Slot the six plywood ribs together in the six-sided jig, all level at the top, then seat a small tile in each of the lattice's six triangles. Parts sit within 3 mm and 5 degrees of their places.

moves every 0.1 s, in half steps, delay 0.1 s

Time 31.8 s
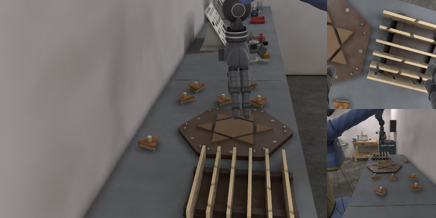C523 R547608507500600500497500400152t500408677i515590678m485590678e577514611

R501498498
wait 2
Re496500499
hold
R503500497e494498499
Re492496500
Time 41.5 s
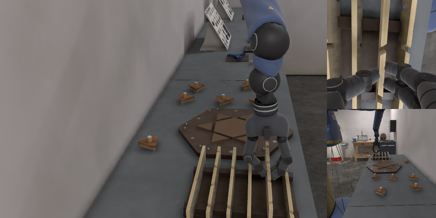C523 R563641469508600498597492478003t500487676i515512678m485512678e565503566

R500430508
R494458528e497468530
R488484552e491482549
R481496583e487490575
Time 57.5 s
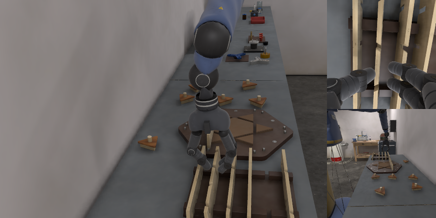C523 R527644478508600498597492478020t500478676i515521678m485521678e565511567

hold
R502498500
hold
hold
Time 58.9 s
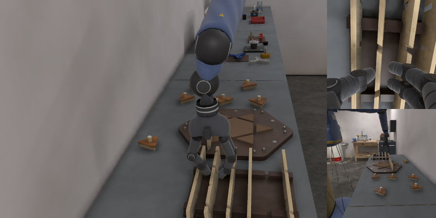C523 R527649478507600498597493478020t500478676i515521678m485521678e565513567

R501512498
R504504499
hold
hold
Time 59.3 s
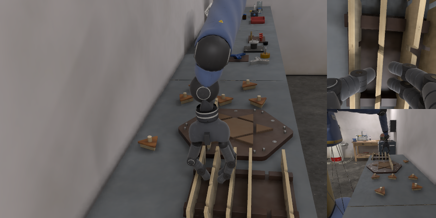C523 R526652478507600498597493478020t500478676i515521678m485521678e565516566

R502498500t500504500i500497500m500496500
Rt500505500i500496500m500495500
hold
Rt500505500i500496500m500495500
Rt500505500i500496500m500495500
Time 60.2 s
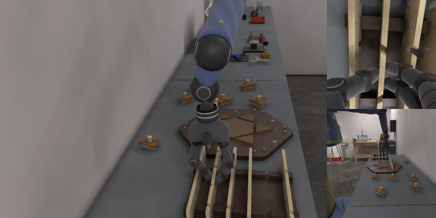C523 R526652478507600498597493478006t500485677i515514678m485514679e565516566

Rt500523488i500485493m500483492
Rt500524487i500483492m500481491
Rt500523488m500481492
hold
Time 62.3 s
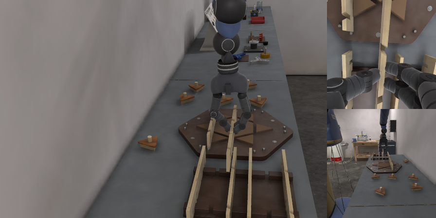C523 R547632515506600498597494478003t500488676i515513677m485513678e562495611

R563498606e518492601
R563498606
R562496604
R562496602
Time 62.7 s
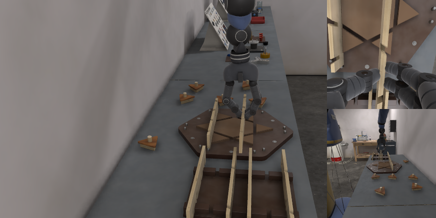C523 R560632539506600498597494478003t500488676i515513677m485513678e566493634

R559498599e534494597
R553500590e534494582
R541500566e528500565
R527504543e519506545
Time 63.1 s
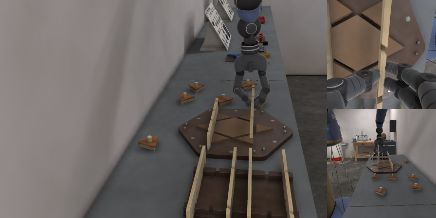C523 R572632561506600498597494478003t500488676i515513677m485513678e574492655

R515518519e506516517
R507534504e497526505
R501540498
R501538498
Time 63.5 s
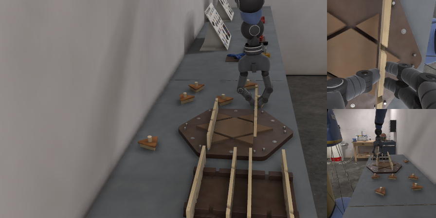C523 R576637567507600498597493478003t500488676i515513677m485513678e575496660

R504530499
R502514500
hold
hold
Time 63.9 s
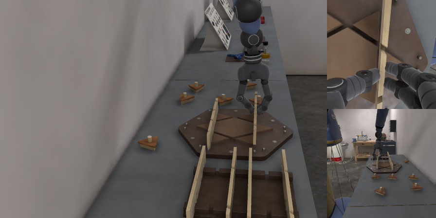C523 R576643567507600498597493478003t500488676i515513677m485513678e574500659

hold
R501498498
hold
R501498496
hold
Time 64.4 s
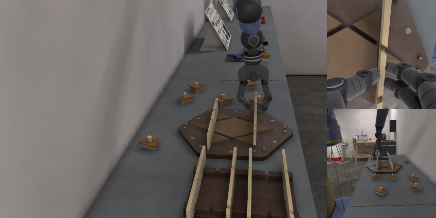C523 R576643567507600498597493478003t500488676i515513677m485513678e574500659

hold
hold
R502500500
R502504500
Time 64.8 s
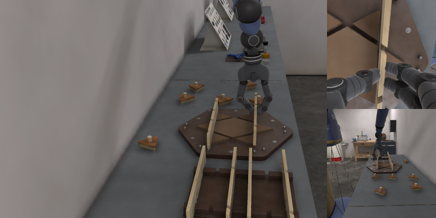C523 R576643566507600498597493478003t500488676i515513677m485513678e574500659

R500508498500498500500
R499510496
R500508498498498500500
R501506498
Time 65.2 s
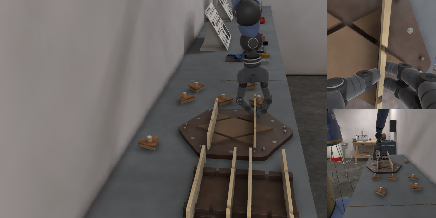C523 R575646566507600498598493479003t500488676i515513677m485513678e574503659

R502508500500500500500
R501512498t500522489i500483492
R501514498
R501512498
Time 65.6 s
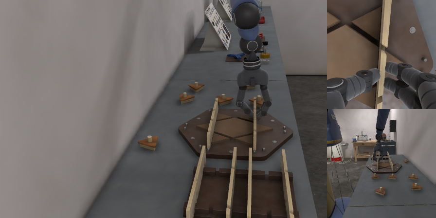C523 R575649566507600498598492480003t500487676i515513677m485513678e574504659

R501506498e500504498
Re500496500
hold
R502500500
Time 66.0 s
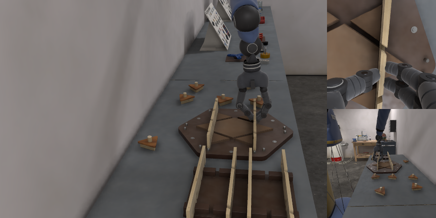C523 R575650566507600498598492479003t500487676i515513677m485513678e573505658

hold
hold
R501498498
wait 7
Rt500515493i500488495m500487494
Rt500505499i500496499m500496499
Rt500499500i500501500m500501500
Rt500498500i500502500m500502500
Rt500497500i500503500m500503500
Rt500495500i500504500m500505500
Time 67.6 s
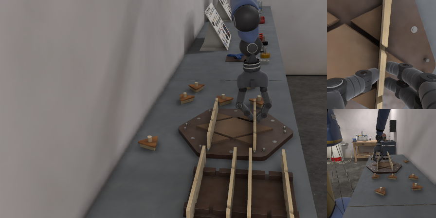C523 R575650566507600498598492480007t500485676i515515677m485515678e573505658

Rt500493500i500506500m500506500
Ri500504500
hold
hold
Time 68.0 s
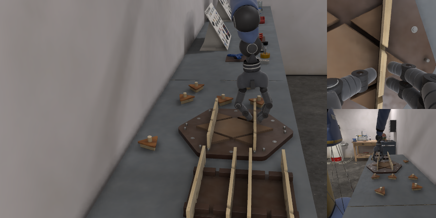C523 R575650566507600498598492480018t500479676i515520677m485520678e573505658

R501494498
R501488498
R502476500
R504458499
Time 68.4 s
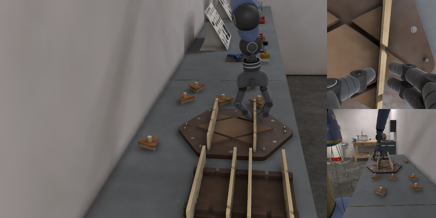C523 R575648566507600498598493479020t500478676i515520677m485521678e574503659

R504448493
R504462481
R503482462
R501494436e476500442
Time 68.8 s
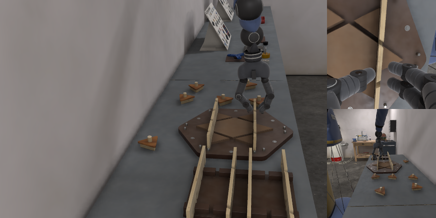C523 R576640563507600497598493480020t500478676i515520677m485521678e573499656

R501498409e467506415
R502498390e465512399
R504498382e467514399
R503496378500502500500e471514390
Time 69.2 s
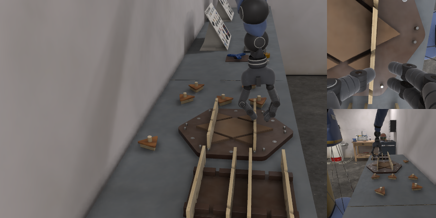C523 R576640541507600498598492479020t500478676i515520677m485521678e566500635

R503496378e476518393
R505498377e482518391
R505498377e487514388
R503498376
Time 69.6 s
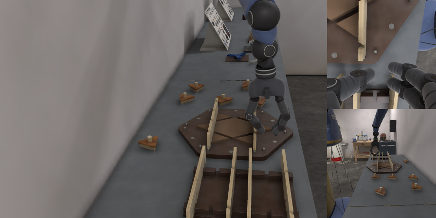C523 R576640514508600498597492479020t500478676i515520677m485521678e561503609

R501496374
R503498376
R503498378e508514389
R503498384e513510392
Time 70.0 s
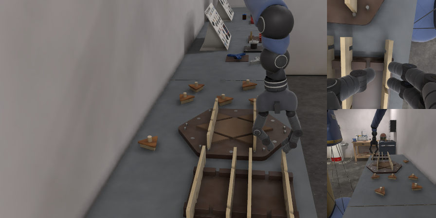C523 R576640490508600498597492479020t500478676i515520677m485521678e561506591

R504500398
R503508427499502502500
R503518454
R501520479
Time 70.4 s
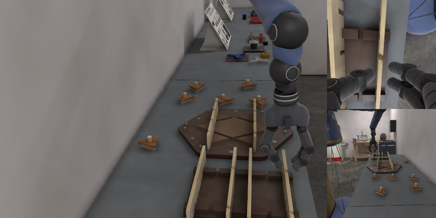C523 R576642471508600499597492478020t500478676i515520677m485521678e564509571

R502518493
R502510500
R502502501
hold
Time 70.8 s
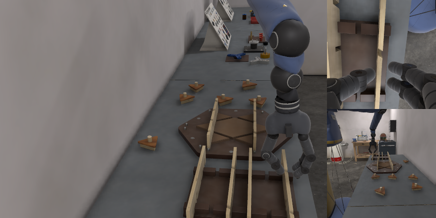C523 R576645469507600498597492478020t500478676i515520677m485521678e564512567

hold
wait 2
R500498502
hold
hold
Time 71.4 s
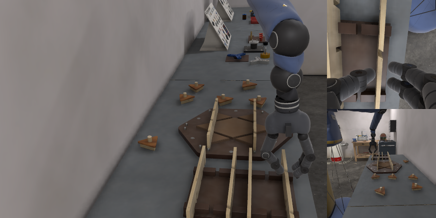C523 R576645469507600498597493478020t500478676i515520677m485521678e564512568

hold
R502502500
R502510500
R502522500
R502530500
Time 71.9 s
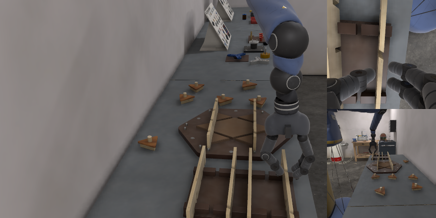C523 R576647470507600498597493478020t500478676i515520677m485521678e564513568

R502526500
R502516500
hold
hold
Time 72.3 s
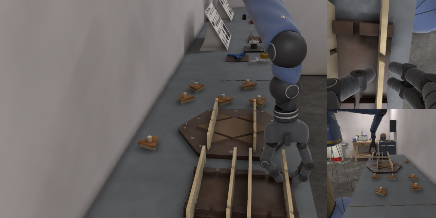C523 R576652470507600498597492478020t500478676i515520677m485521678e564517567

Rt500503500i500497500m500496500
R500498500t500504500m500495500
hold
Rt500504501i500497501m500495500
Rt500504501i500497501m500495500
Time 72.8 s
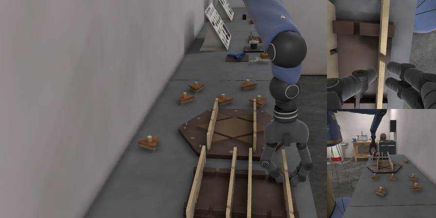C523 R576652470507600498597492478014t500481676i515518677m485517678e564517567

Rt500504500i500496500m500495500
Rt500506500i500495500m500495500
Rt500501500i500495500m500500499
Ri500495500m500500499
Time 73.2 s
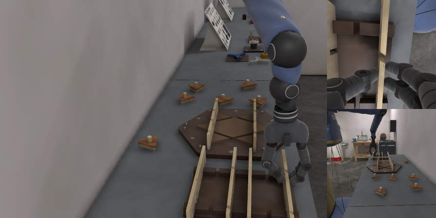C523 R576652470507600498597493478006t500485677i515514678m485513679e564517567

Rt500506497i500496498m500494498
Rt500516492i500490495m500487495
Rt500525488i500484492m500481493
Rt500526487i500482492m500481492
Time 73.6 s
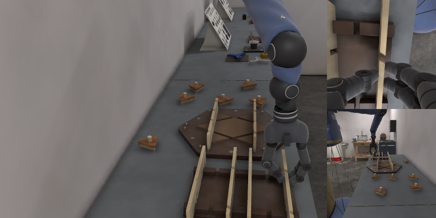C523 R576652470507600498597492478003t500486676i515512678m485512678e564517567

R502496500
R502488500i500482492
R502476500
R502450500
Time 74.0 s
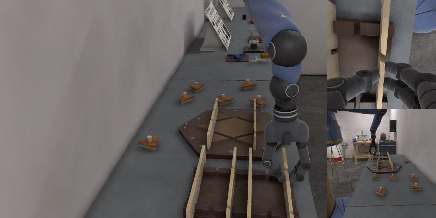C523 R576650470507600498597493478003t500487676i515512678m485512678e564515568

R501426498e501448504
R504412499502500500500
R504412499
R503432505500498500500
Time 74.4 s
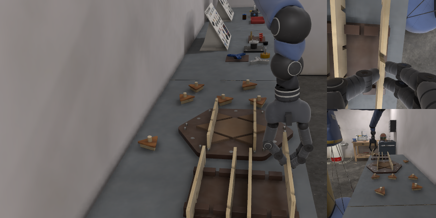C523 R576633469507600498597493478003t500487676i515512678m485512678e564503570

R500456518500494500500
R498478544501488498500
R496490571501482498500t500524488m500480491e492478560
R495496598500476500500e491474582
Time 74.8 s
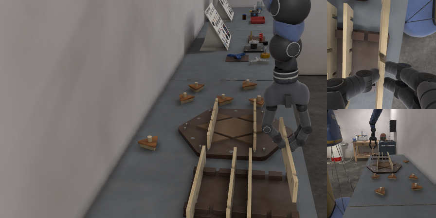C523 R576627479507600499599492486003t500487676i515512678m485512678e563497578

R493496615500470500500e492474596
R495498623500468500500e496476602
R493498625502468500500e500476601
R493496623502468500500e504476602
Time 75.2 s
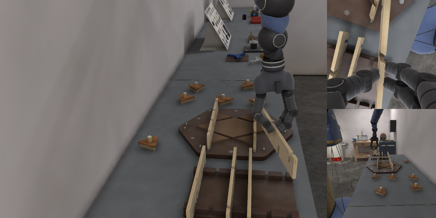C523 R574627501507600500600493507003t500487676i515512678m485512678e562493594

R492496621501468498500e509474605
R490496622501468498500e513476606
R491498624502468500500e518476601
R493498625502468500500e522478602
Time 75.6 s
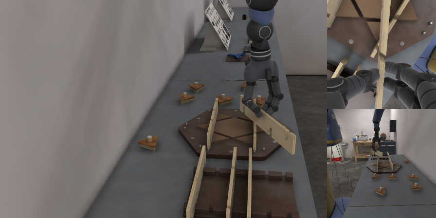C523 R572627529507600502595493530003t500487676i515512678m485512678e564487617

R495498623502468500500e526480601
R494498621502468500500e530480600
R494498621502470500500e535482601
R495496623502470500500e540482599
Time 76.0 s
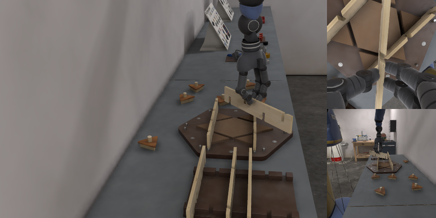C523 R569627560506600504583493555003t500487676i515512678m485512678e572481645

R494496621502470500500e545488600
R495496606500472500500e545522609
R498500585500476500500e539532593
R499510556502486500500
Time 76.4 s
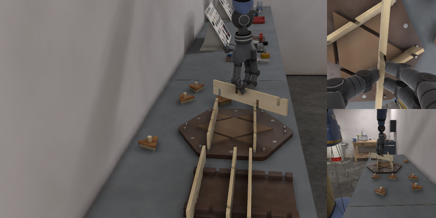C523 R568627584505600504570493571003t500487676i515512678m485512678e582482668

R498520527502494501500
R499520506502496501500e498530511
R500518500e499532513
Re500524508
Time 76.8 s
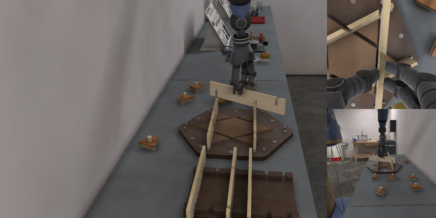C523 R568631588505600505567493574003t500487676i515512678m485512678e583486670

R504500499
R503496497
hold
hold
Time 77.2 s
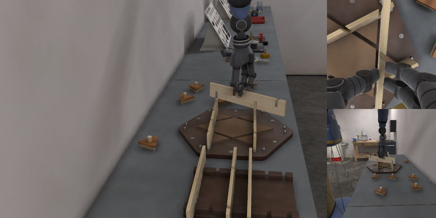C523 R568632588505600506567493574003t500487676i515512678m485512678e583488671

hold
R501496496
R503496495
hold
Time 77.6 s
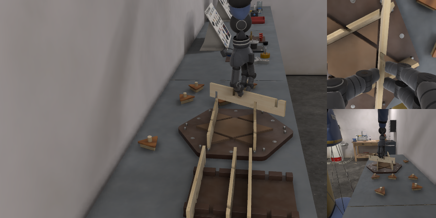C523 R568632587505600506567493574003t500487676i515512678m485512678e582488671

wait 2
R501498498
R500502498500500498500
R499506496
R499508496497500497500
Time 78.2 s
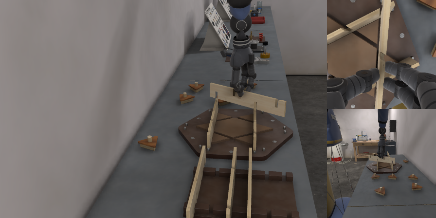C523 R567633587506600505567492574003t500487676i515512678m485512678e582489671

R501506498
R501506498
R501512498
R501522498
